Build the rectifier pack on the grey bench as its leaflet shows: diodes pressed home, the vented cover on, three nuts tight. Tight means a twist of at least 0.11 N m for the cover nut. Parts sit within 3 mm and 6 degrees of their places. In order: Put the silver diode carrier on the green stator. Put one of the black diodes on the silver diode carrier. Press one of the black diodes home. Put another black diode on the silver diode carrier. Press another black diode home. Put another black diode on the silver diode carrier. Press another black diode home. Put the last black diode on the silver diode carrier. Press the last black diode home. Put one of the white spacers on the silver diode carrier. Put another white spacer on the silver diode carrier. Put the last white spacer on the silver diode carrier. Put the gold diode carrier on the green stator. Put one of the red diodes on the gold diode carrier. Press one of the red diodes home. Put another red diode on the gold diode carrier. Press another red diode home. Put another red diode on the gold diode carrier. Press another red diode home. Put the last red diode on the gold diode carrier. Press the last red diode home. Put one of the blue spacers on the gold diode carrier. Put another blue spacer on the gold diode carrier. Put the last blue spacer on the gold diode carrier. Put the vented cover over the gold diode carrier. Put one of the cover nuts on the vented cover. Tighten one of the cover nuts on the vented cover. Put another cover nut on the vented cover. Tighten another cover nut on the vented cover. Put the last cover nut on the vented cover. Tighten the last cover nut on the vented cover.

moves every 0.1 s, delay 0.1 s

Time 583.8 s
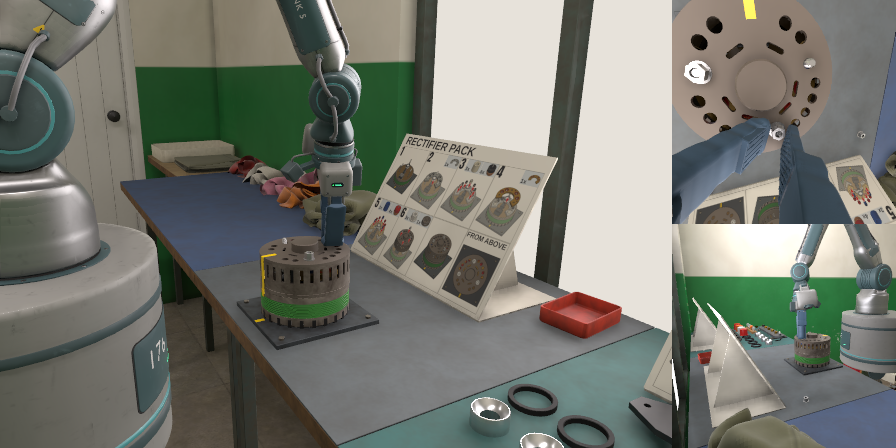C516 R498569470496596526486474595016e459425429

R497499499500482500500
R497499499500482500500
R497499499500481500500
R497499499500481500500
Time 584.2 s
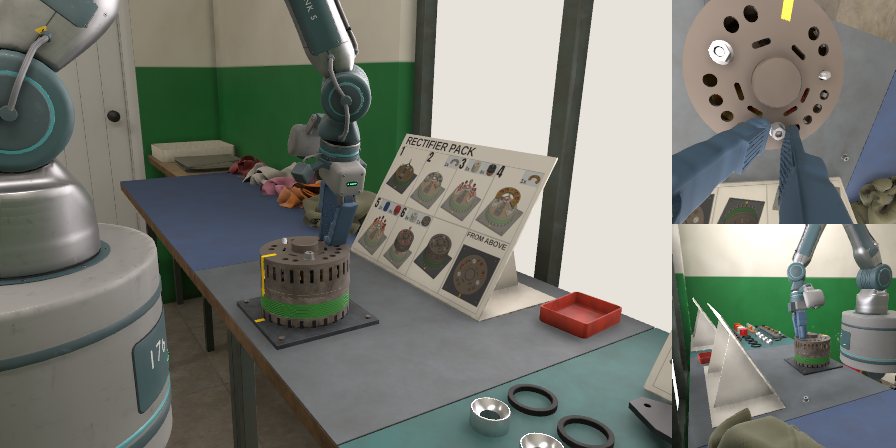C516 R498569471489597524460474588016e460426429

R497498499500482500500
R497498499500482500500
R497498499500482500500
R497499499499482500500
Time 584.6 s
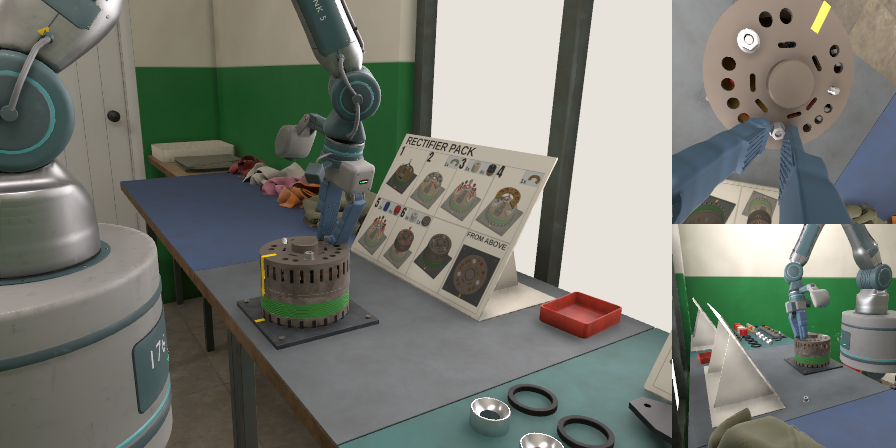C516 R497569471483597520437474573016e462427431

R497499499500481500500
R497499498500481500500
R497499497500482500500
R497499498500482500500
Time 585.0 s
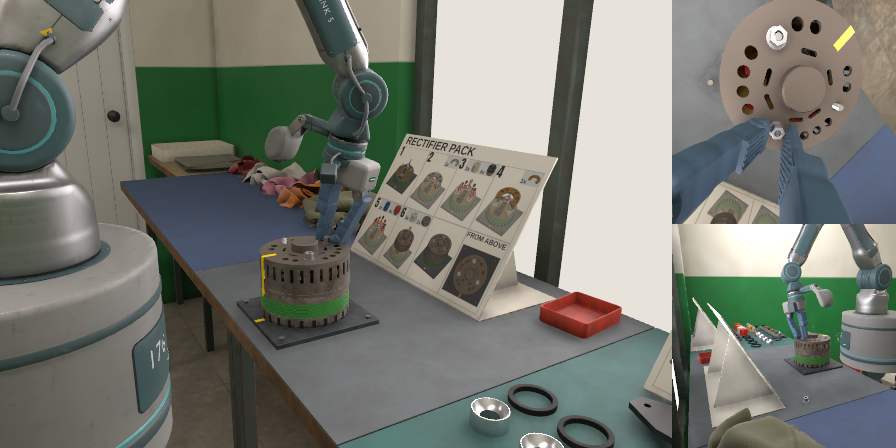C516 R496569471478597514419474553016e463429432

R498499498500482500500
R497499498499482500500
R497499498499482500500
R497499498500481500500
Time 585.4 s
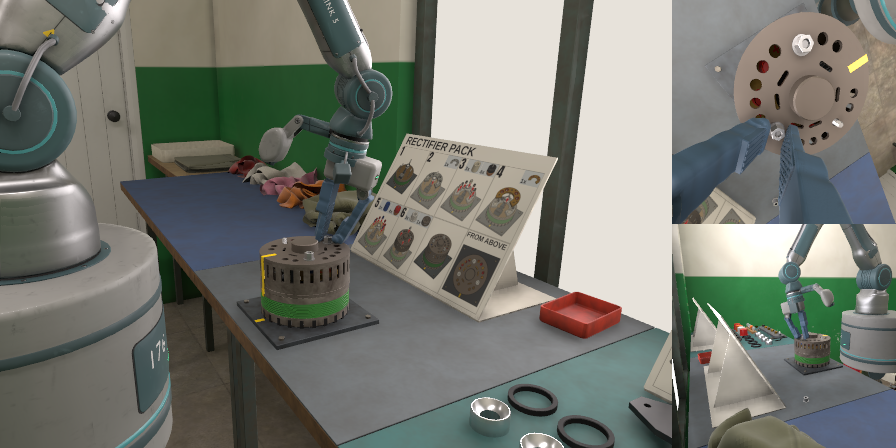C516 R495569470476597508408474530016e463430434

R498499497500481500500
R498499497500482500500
R498498497500482500500
R498498497500482500500
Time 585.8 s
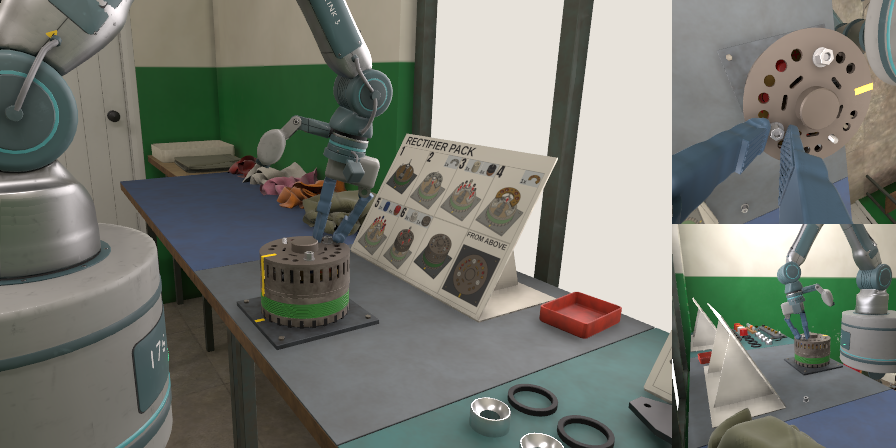C516 R494569469474597500403474503016e463431437

R498499497500481500500
R498499497500481500500
R498499497500482500500
R498499497500483500500
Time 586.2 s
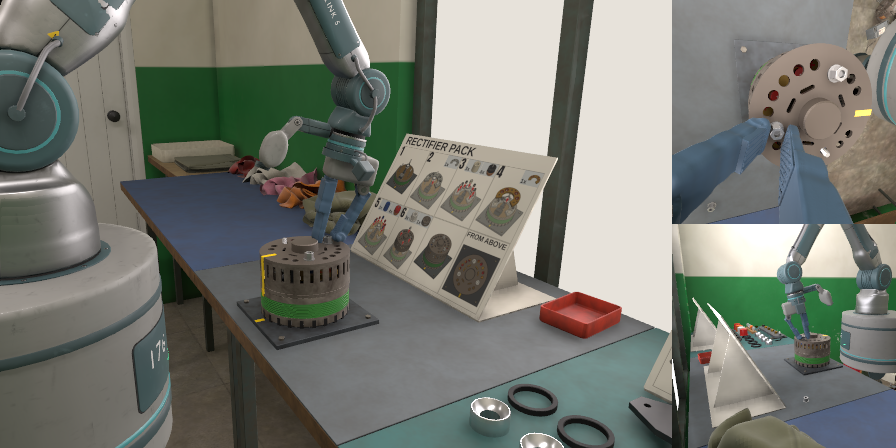C516 R494569469475597493406474476016e463431438

R499499497499485500500
R499499498500489500500
R499499498500494499500
hold
